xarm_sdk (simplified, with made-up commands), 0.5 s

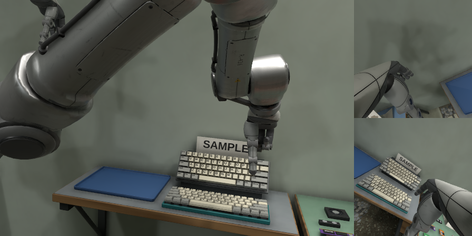R 351 -649 188, 0 0 -100, 96 -26 0, 74, tips 9 -10 133, 16 112 134, 7 47 80, -11 44 71. L 584 -68 441, 0 0 -100, -100 0 0, 104, tips 9 10 133, 25 -112 135, 6 -113 135, -11 -113 131. Base. Camera -398 -496 407, 98 4 -17, 5 -100 6
right.set_servo_cartesian([351.2, -649.1, 187.6, 179.9, 0.0, 74.7])
right.set_gripper_position(603)
right.move_thumb(8.7, -10.2, 133.0)
right.move_index(16.1, 111.9, 134.0)
right.move_middle(7.2, 47.4, 79.7)
right.move_ring(-10.9, 43.8, 71.2)
left.set_servo_cartesian([583.8, -67.6, 441.3, 179.9, 0.1, -90.0])
left.set_gripper_position(850)
left.move_thumb(8.8, 9.9, 133.1)
left.move_index(24.9, -112.5, 134.8)
left.move_middle(6.5, -112.6, 135.3)
left.move_ring(-11.4, -113.2, 131.3)
base.move(0.0, 0.0, 0.0)

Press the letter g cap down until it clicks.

finish()
